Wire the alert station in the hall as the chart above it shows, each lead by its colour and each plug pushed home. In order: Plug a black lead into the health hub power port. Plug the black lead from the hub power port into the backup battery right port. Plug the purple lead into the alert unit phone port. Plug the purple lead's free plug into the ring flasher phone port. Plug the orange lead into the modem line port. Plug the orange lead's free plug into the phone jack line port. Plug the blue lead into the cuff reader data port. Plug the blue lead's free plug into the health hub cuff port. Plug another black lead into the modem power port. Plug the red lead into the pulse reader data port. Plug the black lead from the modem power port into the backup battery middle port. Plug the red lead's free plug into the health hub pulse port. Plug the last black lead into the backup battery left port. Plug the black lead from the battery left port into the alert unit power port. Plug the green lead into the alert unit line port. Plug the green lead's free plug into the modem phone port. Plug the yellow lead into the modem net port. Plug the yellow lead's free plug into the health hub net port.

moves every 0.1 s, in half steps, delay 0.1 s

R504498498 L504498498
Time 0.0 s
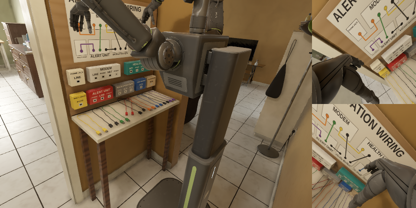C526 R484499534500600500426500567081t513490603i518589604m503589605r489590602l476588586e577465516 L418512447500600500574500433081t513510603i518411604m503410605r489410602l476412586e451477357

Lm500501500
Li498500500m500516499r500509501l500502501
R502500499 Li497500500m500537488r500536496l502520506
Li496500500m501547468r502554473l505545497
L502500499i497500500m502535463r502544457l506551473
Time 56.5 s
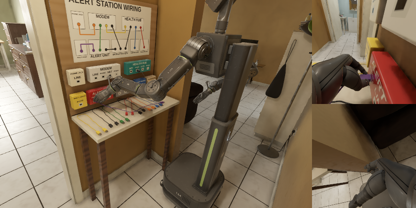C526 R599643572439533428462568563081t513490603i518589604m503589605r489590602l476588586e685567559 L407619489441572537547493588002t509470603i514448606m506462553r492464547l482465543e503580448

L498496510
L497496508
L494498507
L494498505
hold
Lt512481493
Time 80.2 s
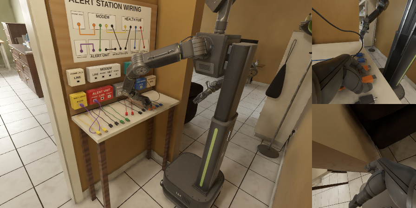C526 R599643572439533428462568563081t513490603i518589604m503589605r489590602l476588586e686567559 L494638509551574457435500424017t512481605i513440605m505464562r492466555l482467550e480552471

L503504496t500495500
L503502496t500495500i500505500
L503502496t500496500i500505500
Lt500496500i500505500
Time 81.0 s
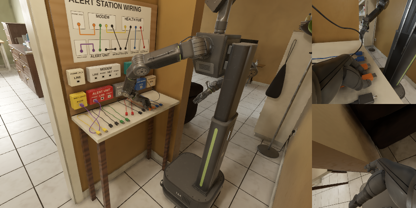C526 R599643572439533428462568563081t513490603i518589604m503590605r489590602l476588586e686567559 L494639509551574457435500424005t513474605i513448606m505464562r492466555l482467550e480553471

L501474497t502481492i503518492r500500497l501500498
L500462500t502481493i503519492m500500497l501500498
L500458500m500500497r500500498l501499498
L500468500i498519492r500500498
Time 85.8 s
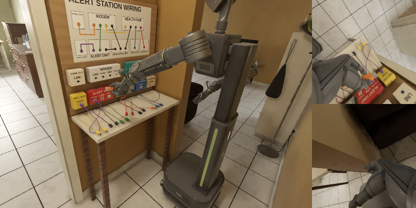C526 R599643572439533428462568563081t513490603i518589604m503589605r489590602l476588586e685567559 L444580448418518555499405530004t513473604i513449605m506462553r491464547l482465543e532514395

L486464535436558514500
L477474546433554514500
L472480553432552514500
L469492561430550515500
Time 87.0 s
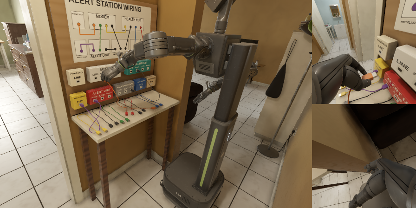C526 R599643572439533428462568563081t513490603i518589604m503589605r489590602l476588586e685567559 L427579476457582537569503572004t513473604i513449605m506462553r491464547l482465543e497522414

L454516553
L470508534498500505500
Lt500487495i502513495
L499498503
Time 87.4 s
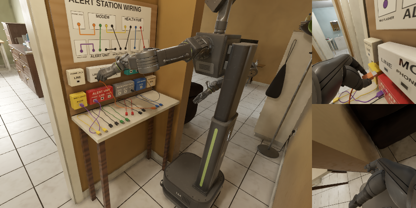C526 R599643572439533428462568563081t513490603i518589604m503589605r489590602l476588586e685567559 L418583485453583528570517569004t515472605i513449605m506462553r491464547l482465543e491537423

hold
L502498499501500502500
hold
hold
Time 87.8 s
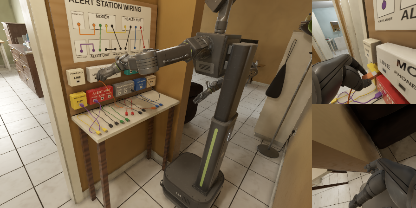C526 R599643572439533428462568563081t513490603i518589604m503589605r489590602l476588586e685567559 L417582485451582529570517569004t514473604i513449605m506462553r491464547l482465543e491538424

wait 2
L496498506501498493500
L492496511503498483500
L487496515504498476500
L485494516505498478500
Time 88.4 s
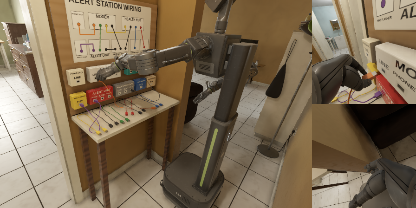C526 R599643572439533428462568563081t513490603i518589604m503589605r489590602l476588586e685567559 L417583486455584529570514570004t514473604i513449605m506462553r491464547l482465543e490539425

L487496515502498486500
L490496511
L494498507t499487496
hold
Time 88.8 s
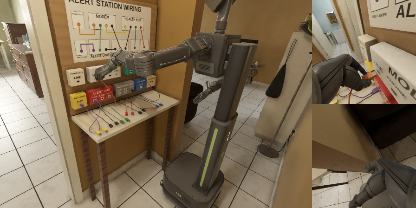C526 R599643572439533428462568563081t513490603i518589604m503589605r489590602l476588586e685567559 L414582489464588530570505571004t514473604i513449605m506462553r491464547l482465543e488541429

hold
hold
hold
hold
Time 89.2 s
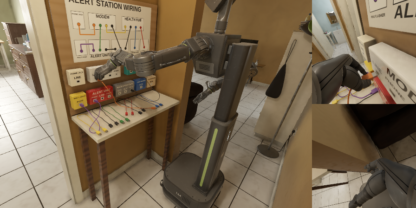C526 R599643572439533428462568563081t513490603i518589604m503589605r489590602l476588586e685567559 L414582489463588530570505571004t513473604i513449605m506462553r491464547l482465543e488542429

L504496498
hold
hold
hold
hold
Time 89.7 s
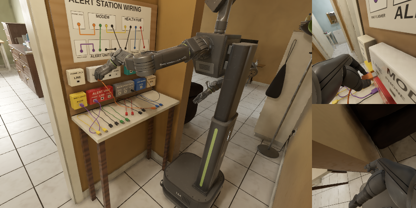C526 R599643572439533428462568563081t513490603i518589604m503589605r489590602l476588586e685567559 L414582489463588530570505571004t512473604i513449605m506462553r491464547l482465543e488541429

hold
L502498504502492499500e494494507
L500498504503486501500t502486496i502512496e485476516
L496498506503488501500
L495498504e490482511
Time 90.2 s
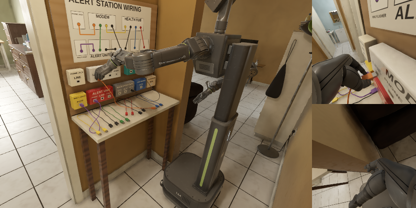C526 R599643572439533428462568563081t513490603i518589604m503589605r489590602l476588586e685567559 L414582490462588529567504575004t513473604i513449605m506462553r491464547l482465543e487540430

L497500508502494499500e489482514
L496498506500492500500e486474518
Le489478514
hold
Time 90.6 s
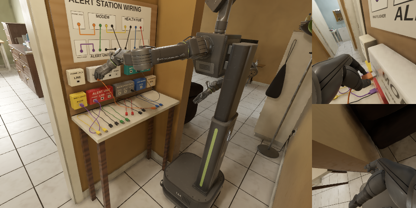C526 R599643572439533428462568563081t513490603i518589604m503589605r489590602l476588586e685567559 L413582491460588528563504577004t512472604i513449605m506462553r491464547l482465543e485536433

hold
hold
hold
L499500503
L498500505502498499500t503483494i503517494
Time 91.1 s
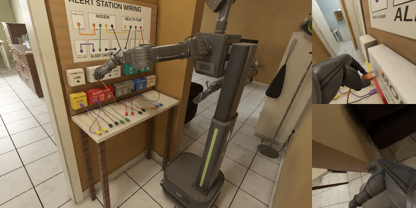C526 R599643572439533428462568563081t513490603i518589604m503590605r489590602l476588586e686567559 L412582491460588527563504578004t512472604i513449605m506462553r491464547l482465543e484534433

L496502511501496497500t504480492i504520492e489484519
L492500515499492498500e484472527
L489498514499490498500t504479492i504521491e483468530
L487498515499492498500e484476532
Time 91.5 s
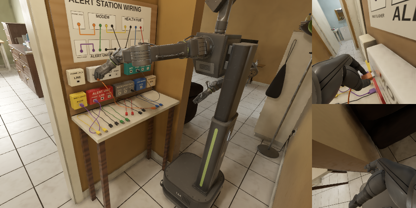C526 R599643572439533428462568563081t513490603i518589604m503589605r489590602l476588586e685567559 L412582492460588527561503579003t512471604i513449605m506462553r491464547l482465543e483532436

L489500514499494498500t505480492e488482526
L489500514499496498500t506480492e490488522
L493502512
hold
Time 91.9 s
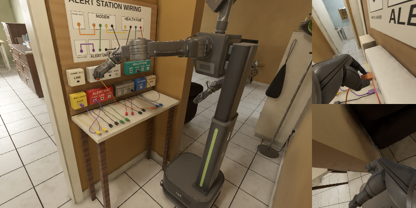C526 R599643572439533428462568563081t513490603i518589604m503589605r489590602l476588586e685567559 L411582493460589524557503582003t510471604i513449605m506462553r491464547l482465543e481528440

L495502509500500500500
hold
Lt508481492
L497502508t507484494i503518493
L500502504t503494498i501507498
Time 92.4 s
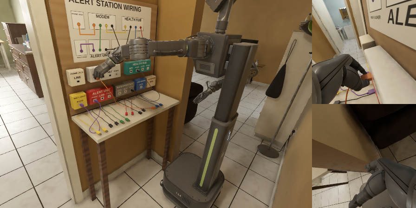C526 R599643572439533428462568563081t513490603i518589604m503589605r489590602l476588586e685567559 L410582493460589523556503583003t510471604i513448605m506462553r491464547l482465543e480528441

L504502503t500501500i500499500
L503502501t500501500
Lt500502500i500499500
L504498498t500503500i500499499e498492501
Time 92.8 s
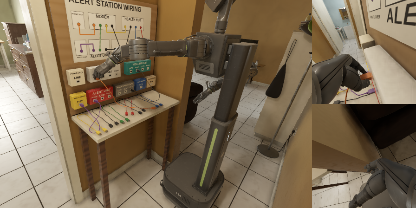C526 R599643572439533428462568563081t513490603i518589604m503589605r489590602l476588586e685567559 L410582493460589524556503583006t510472604i513445606m506462553r491464547l482465543e480528440

L507492497t500506500i500497499m500500501r500500501l500500501e499486498
L511484495t501508501i500494500m500501504r500501503l500500502e501482493
Re500500500 L513478494t502506501i500495500m500500505r500503504l500501503e503476492
L515470491i500498500m500500505r500501505l501502505e507466490
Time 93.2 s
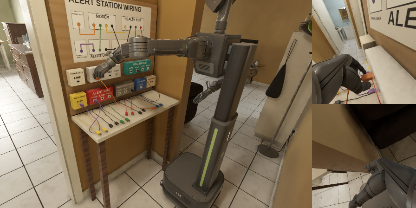C526 R599643572439533428462568563081t513490603i518589604m503590605r489590602l476588586e686567559 L411581493460589524556503582014t510478604i513441605m506463555r491465549l482465544e481526440

L519464489m500500505l500501503e508458485
L524458484t501501500i500501500m500500504r500500502l500500503e510450484
L530452479m500500502r500500502e516446477
L544452475508502498500m500500502e526460457
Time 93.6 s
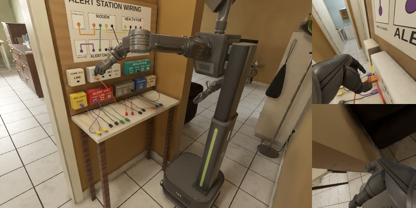C526 R599643572439533428462568563081t513490603i518589604m503589605r489590602l476588586e685567559 L415574491460589524557503582017t512481605i513440605m506463561r491466553l482467548e482519437

L559458479519504493500r500500502e535490437
L579486514540508486500l501500501e537520432
L591518548559508475500e530544442
L594544551568496466500e529552449
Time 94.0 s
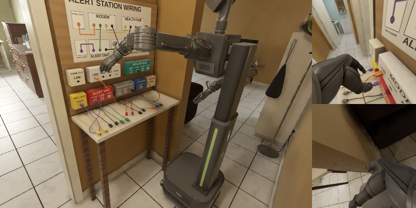C526 R599643572439533428462568563081t513490603i518589604m503589605r489590602l476588586e685567559 L426569491465585539559487580017t512481605i513440605m506463562r491466555l482467550e488516427

L591556528568480457500l500501500
L584560496560464454500
L580560478552454451500
L580552478544448448500e536526459
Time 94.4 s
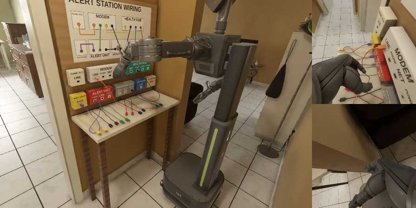C526 R599643572439533428462568563081t513490603i518589604m503589605r489590602l476588586e686567560 L442579496476570567539443573017t512481605i513440605m506463562r492466555l482467550e494525418

L581546489538446445500e528514469
L581544493528442443500
L575546491519442442500
L554532492509458458500
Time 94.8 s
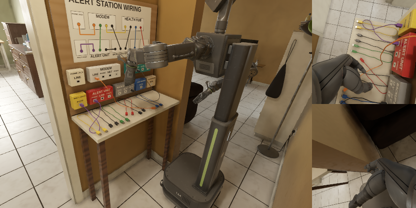C526 R599643572439533428462568563081t513490603i518589604m503590605r489590602l476588586e685567559 L457587494473562574492422562017t512481605i513440605m506463562r491466555l482468550e499529412

L528516494
L510504498501494493500
hold
L500500500
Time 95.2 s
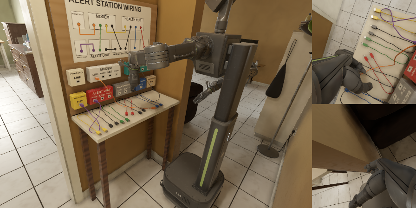C526 R599643572439533428462568563081t513490603i518589604m503589605r489590602l476588586e685567559 L462591493472563572473423557017t512481605i513440605m506463562r491466555l482468550e501529411

L502500499499498498500
L512506503501480484500
L527512510502456466500
L532512516498440454500
L530510521494432450500
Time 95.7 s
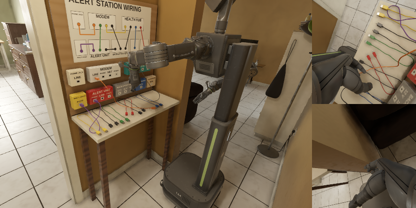C526 R599643572439533428462568563081t513490603i518589604m503589605r489590602l476588586e685567559 L464592494469566569459425553017t512481605i513440605m506463562r491466555l482468550e499529413

L525510526490432451500
L526514528488432450500
L525516526486432451500
L527518525483432450500
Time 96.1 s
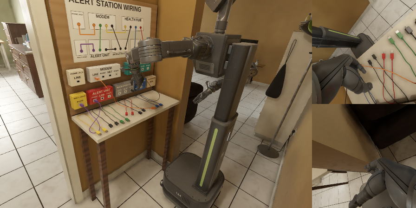C526 R599643572439533428462568563081t513490603i518589604m503589605r489590602l476588586e685567559 L469595498465579551421446529017t512481605i513440605m506463562r491466555l482468550e493526419

L526520523483432450500
L528522522483434450500
L527522520483434450500
L528524518483434450500
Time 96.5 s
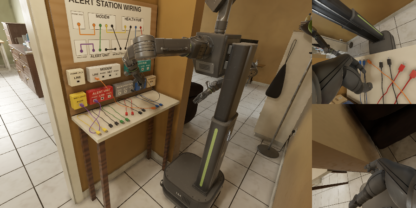C526 R599643572439533428462568563081t513490603i518589604m503589605r489590602l476588586e685567559 L474599502475593529403476493017t512481605i513440605m506463562r492466555l482468550e487524427

L529524515483434450500
L530526512483434450500
L528526509483434449500
L528528507483436449500
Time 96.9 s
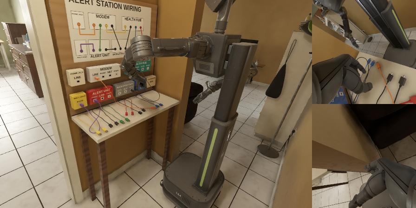C526 R599643572439533428462568563081t513490603i518589604m503589605r489590602l476588586e685567559 L479604504498599512411504454017t512481605i513440605m506463562r491466555l482468550e484526432

L527532505483436449500
L526538503481436449500e504532498
L528548498476436449500e504532498
L532556494473438451500e502534504
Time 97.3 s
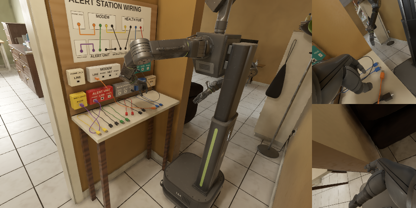C526 R599643572439533428462568563081t513490603i518589604m503589605r489590602l476588586e685567559 L485610506528596506442521421017t512481605i513440605m506463562r491466555l482468550e484530433

L538562496471440452500e500532509
L543564498469442453500e499530512
L541560503471448456500e497530517
L537554507473454462500
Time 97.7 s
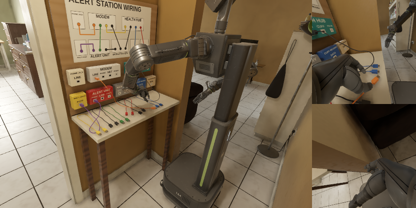C526 R599643572439533428462568563081t513490603i518589604m503589605r489590602l476588586e685567559 L492620505555583505483517403017t512481605i513440605m506463562r491466555l482468550e484536435

L528546509477462471500
L521536508481468478500
L513522505488480488500
L507510501
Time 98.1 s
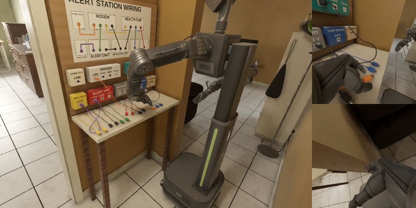C526 R599643572439533428462568563081t513490603i518589604m503589605r489590602l476588586e686567560 L498629507570571510511503401017t512481605i513440605m506463562r491466555l482468550e483541438

hold
L502500499500500500500
hold
L503500501
L510516522
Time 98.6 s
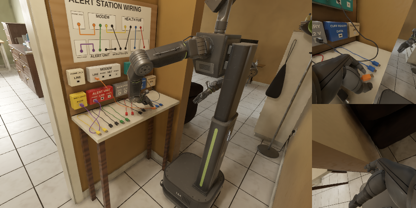C526 R599643572439533428462568563081t513490603i518589604m503589605r489590602l476588586e685567560 L499630507571569511515500401017t512481605i513440605m506463562r491466555l482468550e483542438

L517532545501502502500
L513540542
L507534523
L501524506
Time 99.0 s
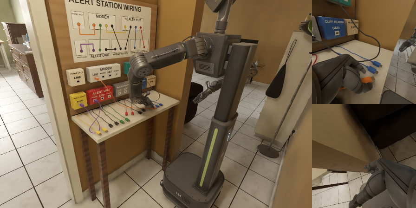C526 R599643572439533428462568563081t513490603i518589604m503590605r489590602l476588586e686567559 L501636514571570510514500401017t512481605i513440605m506463562r492466555l482468550e482546444

L502516499t500497500i500502500
L503510496t500495500i500505500
Lt500495500
L503502501t500495500i500505500
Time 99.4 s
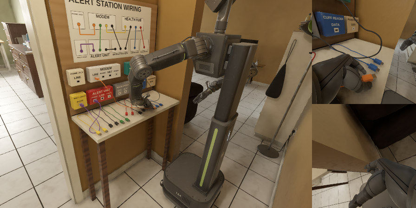C526 R599643572439533428462568563081t513490603i518589604m503589605r489590602l476588586e685567560 L501639514571570510514500401012t512478605i513443605m506463562r491466555l482468550e482549446

Lt500496500i500505500
L504500500t500496500i500505500
Lt500495500i501505500
L504498498t500496499i500504499
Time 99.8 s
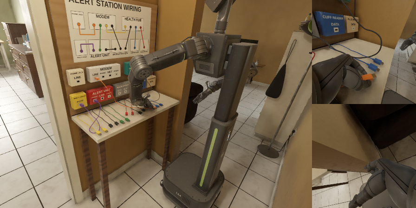C526 R599643572439533428462568563081t513490603i518589604m503589605r489590602l476588586e685567560 L501639514571570510514500401006t513474605i513448606m506463562r491466555l482468550e482550446

L502494499t501489496i502511496m500500498r500500498l500499499
L502486499t502483493i503517493m500500497l501500498
L502476499t502481492i503518492r500500497l501500498
L502464499t502481493i503518493m500500497l501500498
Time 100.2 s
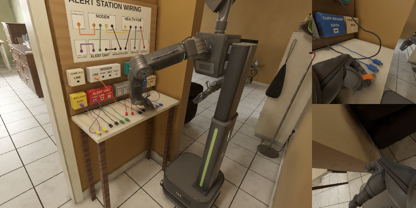C526 R599643572439533428462568563081t513490603i518589604m503589605r489590602l476588586e685567560 L501638514571570511515500401004t513472604i513449605m506463560r492466554l482467548e482549445

L501458497500500500500r500500498l501500498
L499466498m500500497r500500498l500500498
Lr500500498l500500498
hold
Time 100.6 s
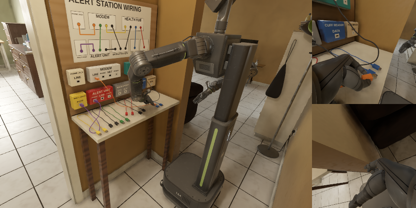C526 R599643572439533428462568563081t513490603i518589604m503589605r489590602l476588586e685567559 L501631514570570511515500401004t513472604i513449605m506463557r492466551l483467546e482544442

Lm500500498r500500498l500499498
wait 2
Li503519492m500500498r500499499l500499499
L502494499
L507472490502494499500
L503450483504488498500
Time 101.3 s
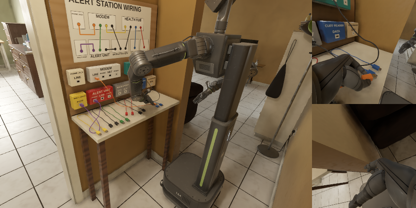C526 R599643572439533428462568563081t513490603i518589604m503589605r489590602l476588586e685567560 L501631514571570511515500401004t513472604i513449605m506463554r492466548l482466543e482544442

L465442477503476507500m500499499r500499499
L416446476503466516500
L376454476501458526500
L360458479500454529500
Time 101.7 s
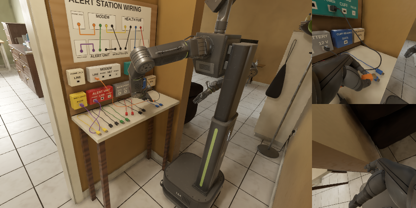C526 R599643572439533428462568563081t513490603i518589604m503589605r489590602l476588586e685567559 L495622511565573521528503404004t513472604i513449605m506462553r492465548l482465543e485537432

L359458491499452531500
L364456506499452531500
L377452535500452533500
L392450557500448533500
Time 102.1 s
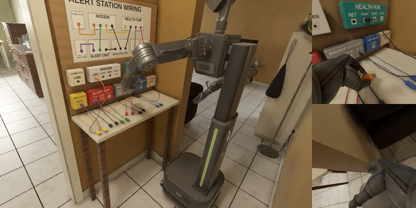C526 R599643572439533428462568563081t513490603i518589604m503590605r489590602l476588586e685567559 L469615509543583536553510416004t513472604i513449605m506462553r492465547l482465543e489533425

L410452553497442532500
L426456530492434530500
L442450499492428526500e504488494
L459440479494426520500e511494481
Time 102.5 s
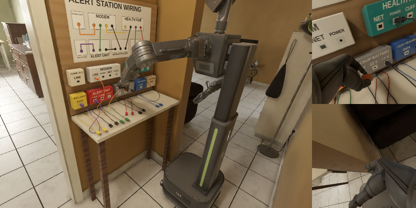C526 R599643572439533428462568563081t513490603i518589604m503589605r489590602l476588586e685567560 L450607517511589544576521438004t513472604i513449605m506462553r492465547l482465543e487530428

L496418495503434512500
L520400519513446505500
L504398509518450505500
L463410473515450508500
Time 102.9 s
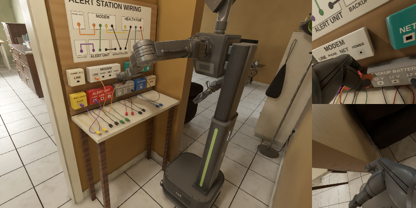C526 R599643572439533428462568563081t513490603i518589604m503589605r489590602l476588586e686567560 L445593517485589544593528475004t513472604i513449605m506462553r492465547l482465543e489529425

L427428433510448511500
L410444407505448511500
L407454391505448511500
L410460383506448508500
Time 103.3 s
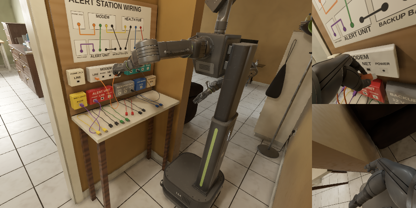C526 R599643572439533428462568563081t513490603i518589604m503589605r489590602l476588586e686567560 L435578507466584543594534507004t513472604i513449605m506462553r492465547l482465543e492528421

L416462378510446507500
L421464378515446504500
L431470391527450496500
L439480407541454488500
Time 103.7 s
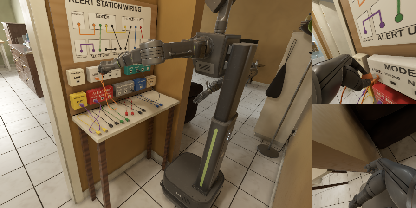C526 R599643572439533428462568563081t513490603i518589604m503589605r489590602l476588586e686567560 L418571485451580534585536539004t513472604i513449605m506462553r492465547l482465543e496527416

L452516412546458481500
L461550412544460475500
L463568425531468477500
L459564446520478482500
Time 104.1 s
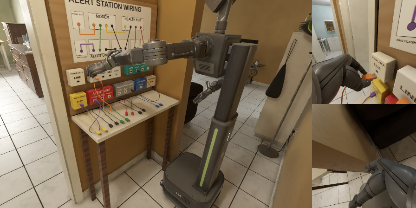C526 R599643572439533428462568563081t513490603i518589604m503589605r489590602l476588586e686567560 L409573468449576541573513567004t513472604i513449605m506462553r492465547l482465543e499527413

L456542485509488491500
L457522516504496498500
L472506524
L488500517
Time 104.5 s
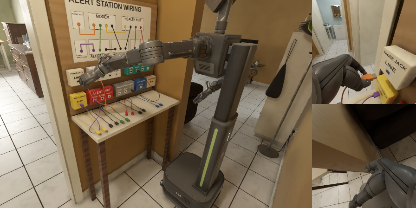C526 R599643572439533428462568563081t513490603i518589604m503589605r489590602l476588586e686567560 L401582463451575543566500575004t513472604i513449605m506462553r492465547l482465543e495527417

hold
hold
hold
hold
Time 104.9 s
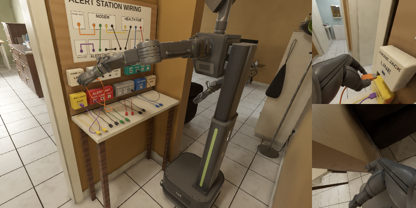C526 R599643572439533428462568563081t513490603i518589604m503589605r489590602l476588586e686567560 L399582465450575543567501575004t513472604i513449605m506462553r492465547l482465543e493528419

Lt503481493r499499499
hold
L496498506502498504500
L487498515505494511500
